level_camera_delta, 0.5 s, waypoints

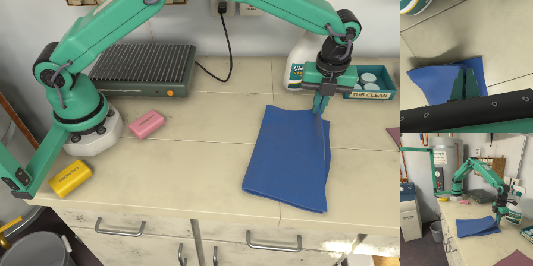R 265 531 552, 0 100 0, 96 0 -26, 4. Camera 1465, -5 74 67, 100 7 0

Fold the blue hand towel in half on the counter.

R508528504500500500499
